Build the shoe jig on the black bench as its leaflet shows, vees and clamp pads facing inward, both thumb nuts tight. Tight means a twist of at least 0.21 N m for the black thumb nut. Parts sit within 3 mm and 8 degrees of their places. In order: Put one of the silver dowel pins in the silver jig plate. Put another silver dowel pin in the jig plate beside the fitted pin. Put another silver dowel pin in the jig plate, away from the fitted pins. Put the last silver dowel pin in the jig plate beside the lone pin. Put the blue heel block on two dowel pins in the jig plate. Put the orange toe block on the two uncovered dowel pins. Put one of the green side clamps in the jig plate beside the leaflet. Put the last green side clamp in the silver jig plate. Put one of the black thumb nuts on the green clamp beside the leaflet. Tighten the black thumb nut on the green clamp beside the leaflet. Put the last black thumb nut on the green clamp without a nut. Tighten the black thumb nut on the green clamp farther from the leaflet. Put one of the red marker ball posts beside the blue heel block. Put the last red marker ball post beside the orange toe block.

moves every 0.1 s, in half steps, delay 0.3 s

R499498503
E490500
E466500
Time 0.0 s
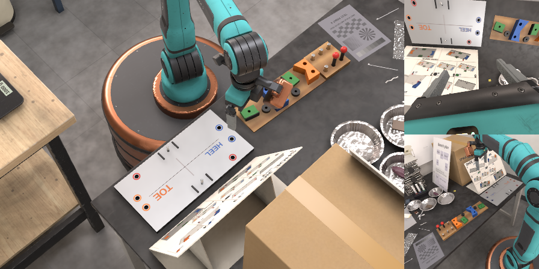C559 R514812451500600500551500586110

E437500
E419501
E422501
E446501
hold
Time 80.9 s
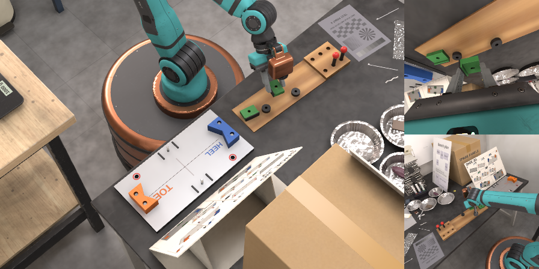C559 R540862502522584450592499539038

R425486408498546501500
R424488406498546502500
R424490408498546502500
R424492408498546502500
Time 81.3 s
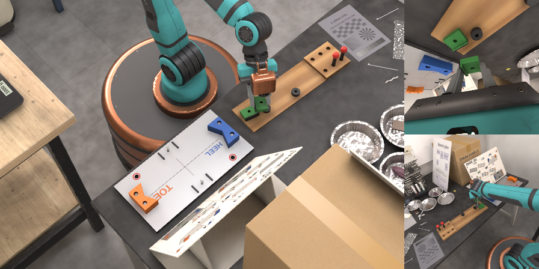C559 R527860485508584447599499513038

R424492409498546502500
R424494410498546502500
R425496410498546502500
R424500410499546502500
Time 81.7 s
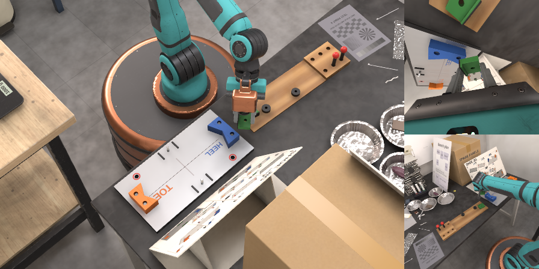C559 R514858469493584446599499486038

R426502411500546500500
R425504412500546500500
R426508414498544501500
R429514418499542503500
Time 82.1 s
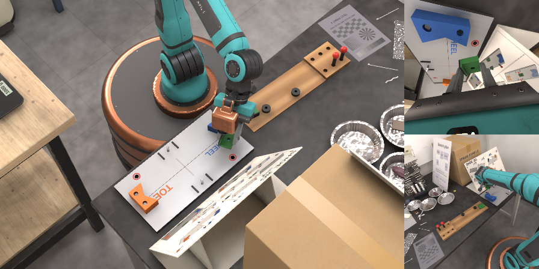C559 R501858453478584450591499459038

R437520424499538503500
R449530441500532503500
R463536458498522501500
R479536478499512501500
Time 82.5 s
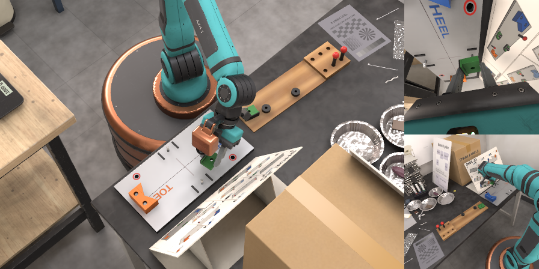C559 R489860438466584458577499437038

R491528492
R497518500500502500500
R500508503
hold
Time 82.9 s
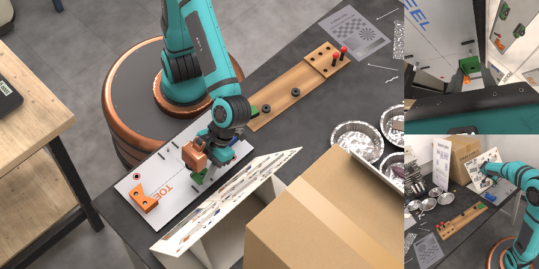C559 R483866431461584463569500427038

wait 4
R500496503
hold
hold
hold
R500500503
R499502504
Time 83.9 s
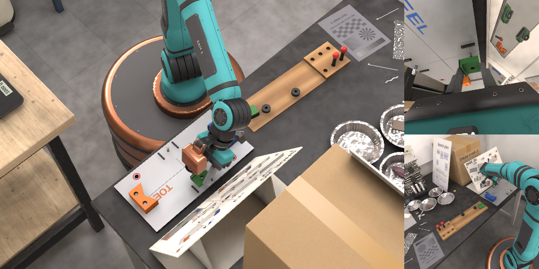C559 R483868431461584463568500427038

R497506503
R499510501
R499512501
R500512503
R500510503
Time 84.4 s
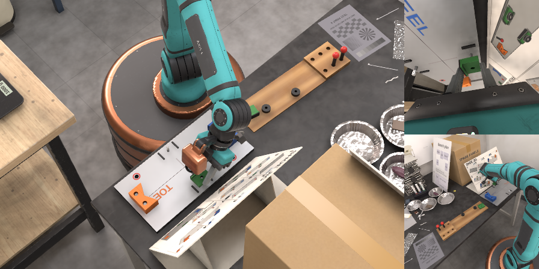C559 R483869431461584463568500427038

R500510503
R499510501
R499512501
R499512501
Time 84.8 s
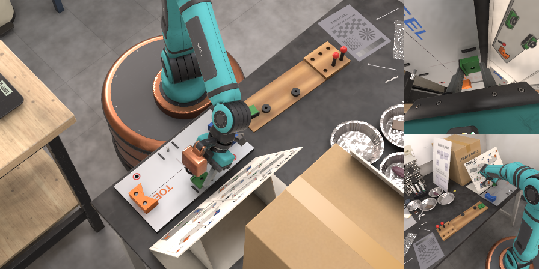C559 R483872431461584463568500427038

R500512503
R500512503
R500508503
hold
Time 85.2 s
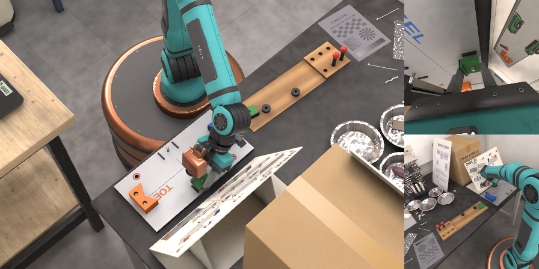C559 R483874431461584463568500427038

hold
R500498503
hold
hold
R500498503500500500516
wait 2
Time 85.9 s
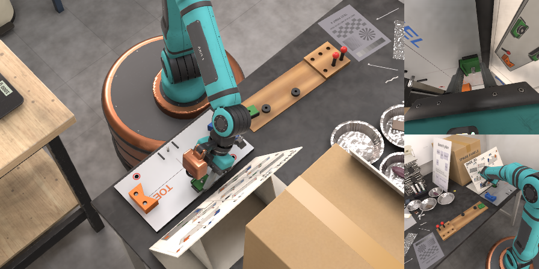C559 R483876431460584463568500427038

hold
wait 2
R499484501
R500468503
R506452514500502500500
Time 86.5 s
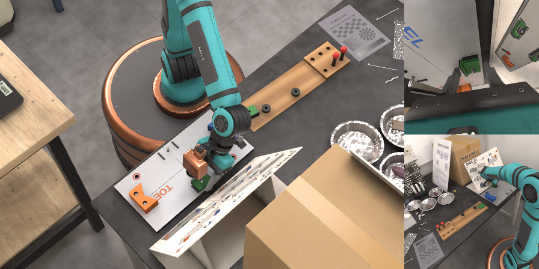C559 R483876431460584463568500427054

R517446529
R532448554501506499500
R545454575501508499500
R558462594503512497500
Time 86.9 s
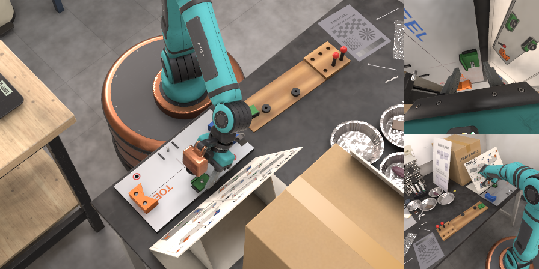C559 R484871432460584463568500427054

R565470605504512496500
R570478612504514495500
R571484615504514495500
R572490615504514495500
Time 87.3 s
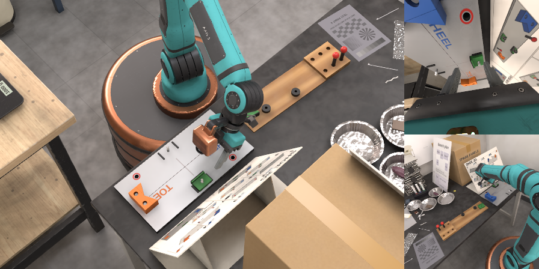C559 R492863445459585466564500423054

R571492616504514495500
R570498615505514494500
R568502613505514493500
R562508603506512494500
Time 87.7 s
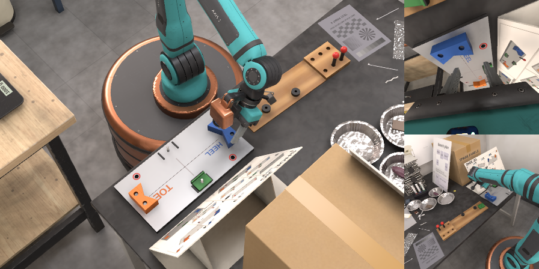C559 R505861464459586470558499418054

R554512591505510496500
R544522574505510496500
R533528559
R519532536
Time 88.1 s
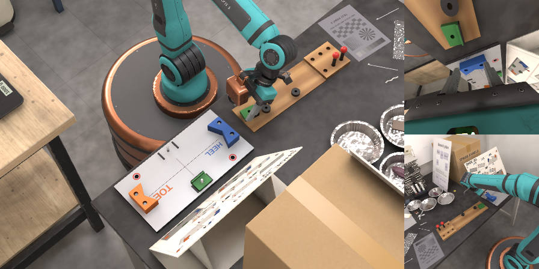C559 R516861483459588475551499414054

R506528517501502498500
R500520504
hold
hold
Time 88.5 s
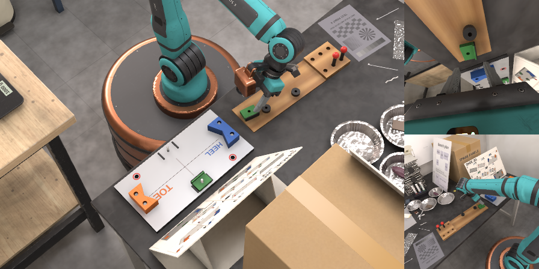C559 R522866492459589477548500412054

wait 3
R497498501
hold
R498498499
hold
hold
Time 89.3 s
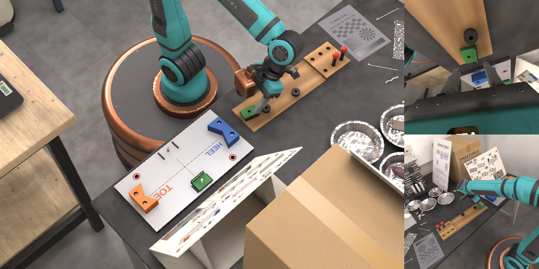C559 R522868492460589478548500412054

hold
R495516502500502500500
R493536501
R492548498
R492546498
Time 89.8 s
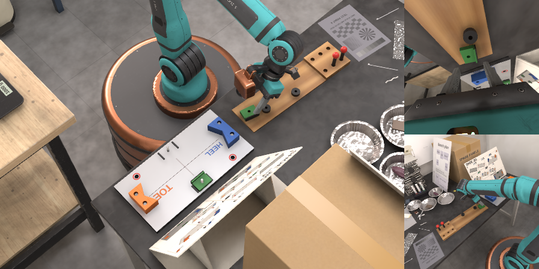C559 R522868492460589478548500412054

R492536498
R496524500
R497514501
hold
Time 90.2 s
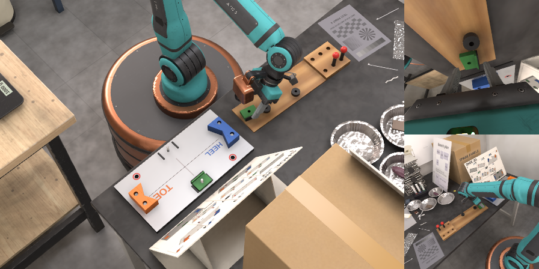C559 R521875492459589478547500412054

hold
R500498500501500498460
R500498500501500498460
R497498501500500500460
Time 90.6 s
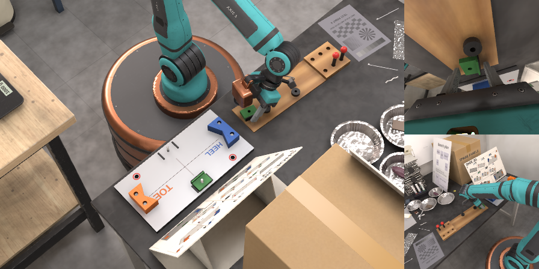C559 R520879492459589478547500412054

R497498501500500500490
R497498501500500500490
R499496502500500500490
hold
hold
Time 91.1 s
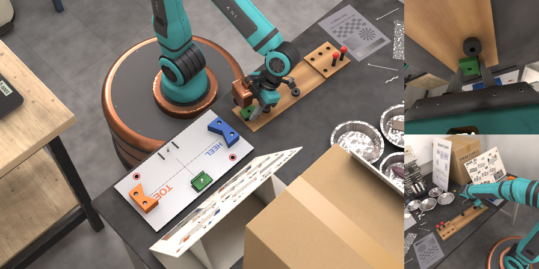C559 R520879491460589479547500412038

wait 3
R500486500
R496470498
R485454494500498500500
R469446486
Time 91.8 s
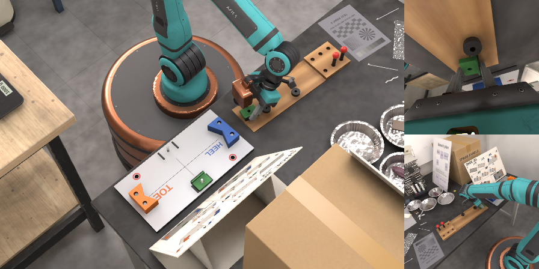C559 R520879492460589479547500412038

R446446473500494500500
R426450460500492500500
R406458451499488502500
R394462444497488501500
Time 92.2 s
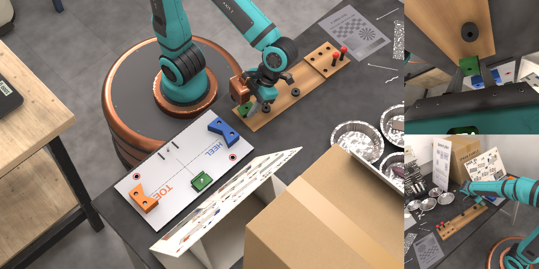C559 R517871490460589479548500412038

R387468440497486501500
R384474437497486501500
R384480437499486502500
R383486437499486502500
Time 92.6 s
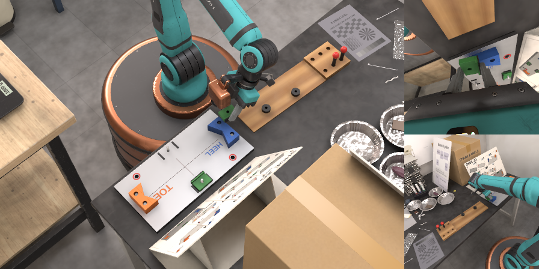C559 R501864481462589476554500416038

R385492438499486502500
R387496438496486502500
R396502444496486502500
R408508451497488503500
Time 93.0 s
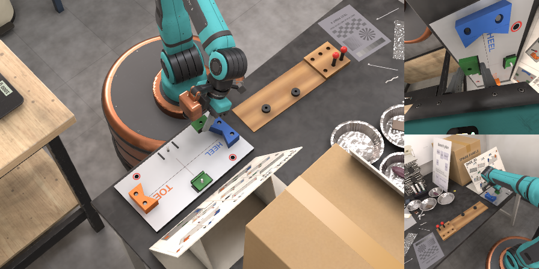C559 R481861470464590473561500421038

R427520462499492502500
R446528471499494501500
R468532485
R486530495
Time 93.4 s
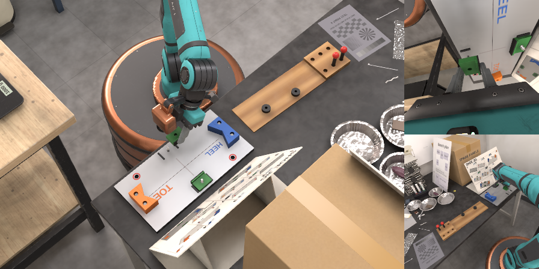C559 R463862460466589470567500426038

hold
hold
R499500501
hold
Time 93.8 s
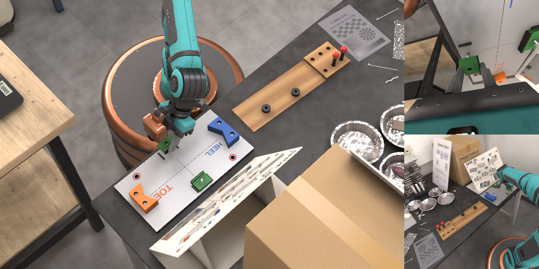C559 R458868457466589469568500427038

hold
R500500500
R501502501
R501506501
R499508501
R499510501
R499510501
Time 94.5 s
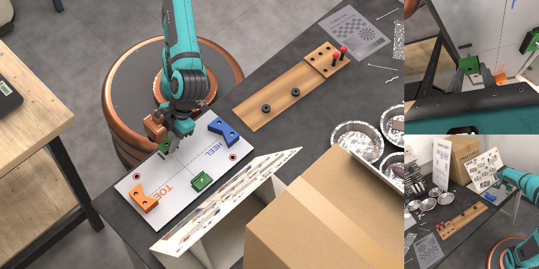C559 R458869457466589469568500427038

R500512503
R499512501
R499512501
R499512501
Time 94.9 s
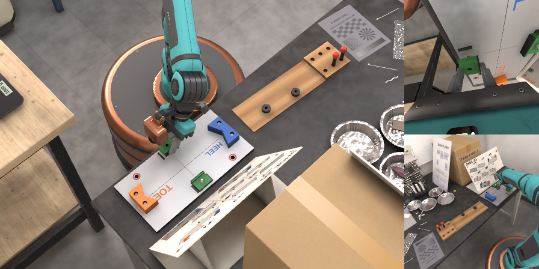C559 R458871457466589469568500427038

R499512501
R499512501
R499516501
R499520501
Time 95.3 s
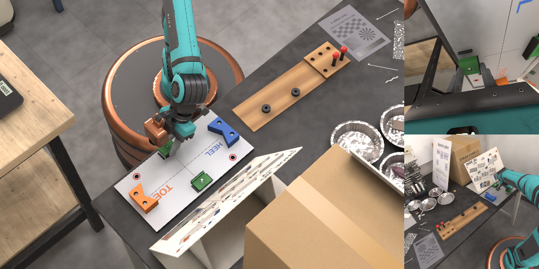C559 R458873457466589469568500427038

R499516501
hold
hold
hold
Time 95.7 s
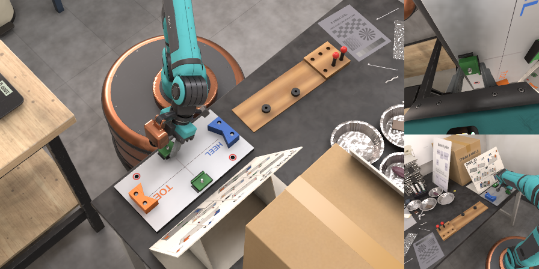C559 R458876457466589469568500427038

R499500501500500500516
hold
hold
hold
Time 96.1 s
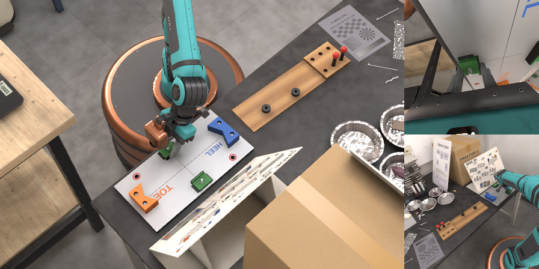C559 R458876457466589469568500427039

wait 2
R499484501
R500468503
R512452508501498499500
R525444515504496496500
R552446527507494493500
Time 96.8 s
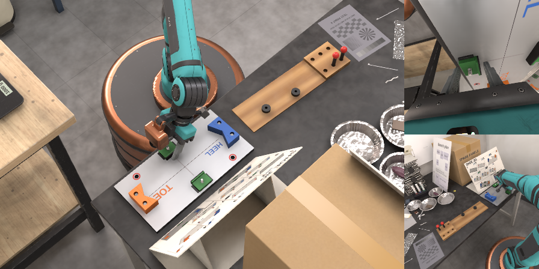C559 R458876457466589469568500427054

R576454539510490490490
R597460549513488487500
R609468558514486486500
R618474562516486485500
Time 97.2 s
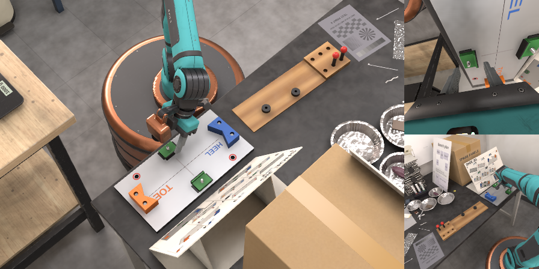C559 R462868459469590470570500428054

R621480563516486485500
R622484563518486484500
R621488562518486484500
R621492564519486485500
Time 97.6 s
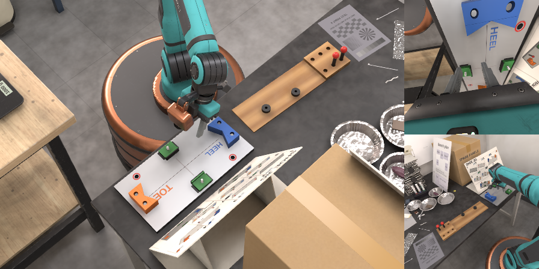C559 R480862468478594475575500434044

R622496565519486485500
R621500565519486486500
R616504563520486486500
R607508558518486488500
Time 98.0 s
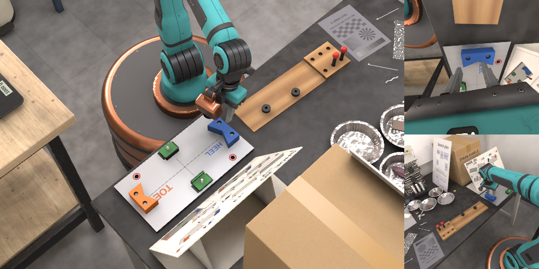C559 R502859479487598483580500440044

R595512551516488487500
R577520542514490489500
R559526533511494491500
R535530521
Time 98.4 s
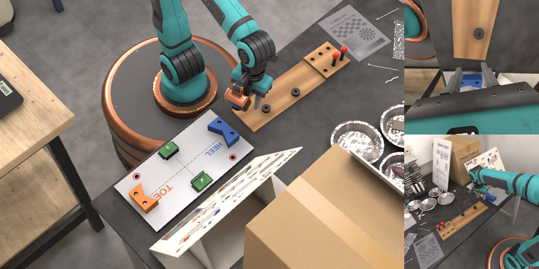C559 R522860489495600493585501447044

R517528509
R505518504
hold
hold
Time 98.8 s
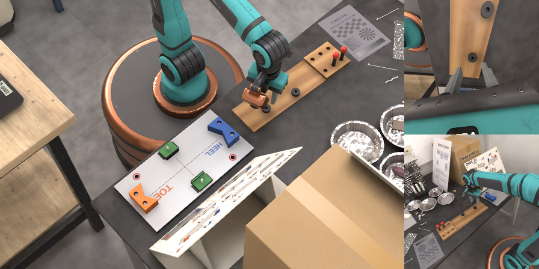C559 R534864495500600500587500451044

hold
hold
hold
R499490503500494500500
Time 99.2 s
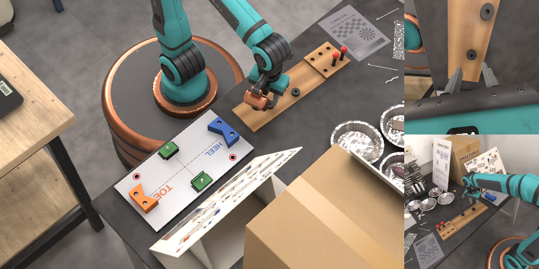C559 R535867496500600500587500451044

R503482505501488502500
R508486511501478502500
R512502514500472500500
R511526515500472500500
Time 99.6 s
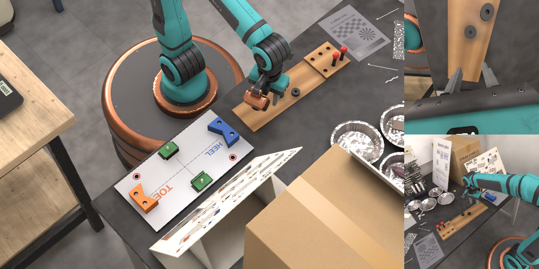C559 R535867496500600500588500452044

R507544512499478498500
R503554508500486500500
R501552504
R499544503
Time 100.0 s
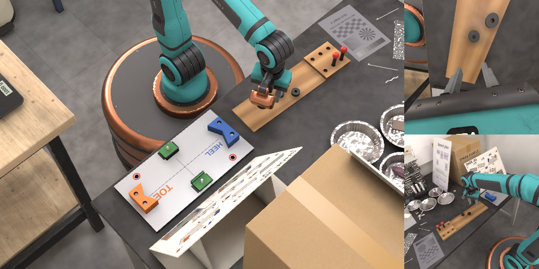C559 R536867498500600500594500466044

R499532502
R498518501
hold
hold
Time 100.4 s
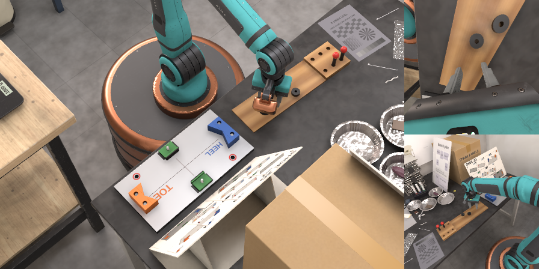C559 R537876499499600500596501471044

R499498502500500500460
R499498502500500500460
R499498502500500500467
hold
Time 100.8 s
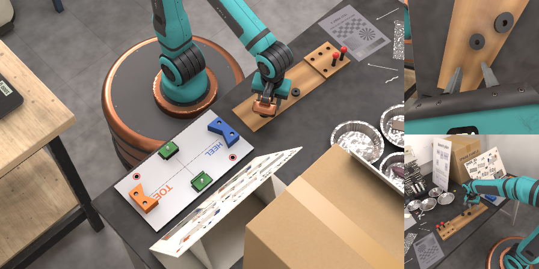C559 R537879499500600500596500471044

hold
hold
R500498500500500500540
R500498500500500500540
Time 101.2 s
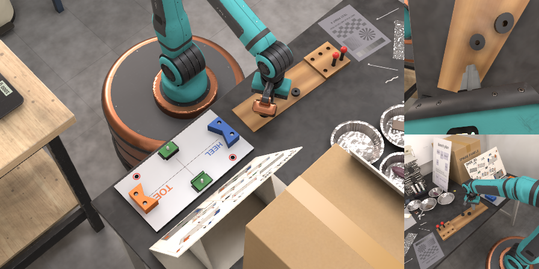C559 R537879499500600500596501471000

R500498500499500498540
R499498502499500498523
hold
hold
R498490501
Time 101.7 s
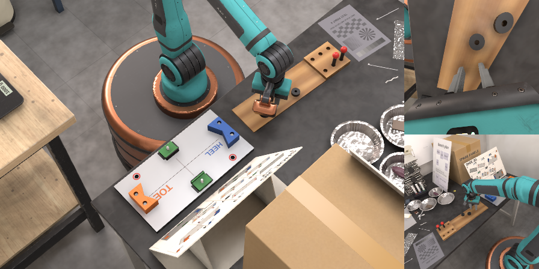C559 R537879499500600500596500471040

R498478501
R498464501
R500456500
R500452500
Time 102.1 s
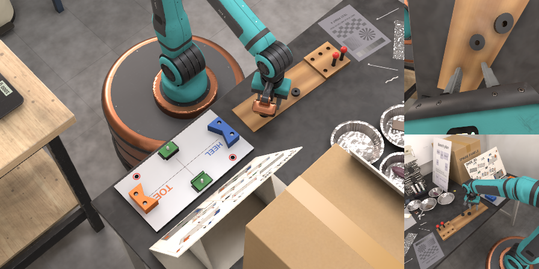C559 R537878499500600500596500471044

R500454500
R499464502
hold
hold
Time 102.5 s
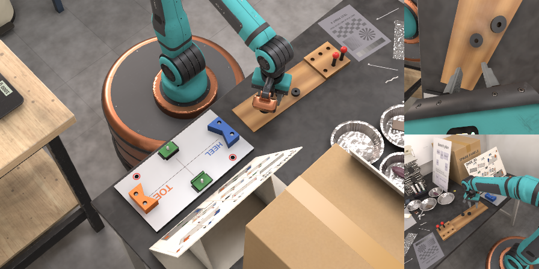C559 R537872499500600500596500471044

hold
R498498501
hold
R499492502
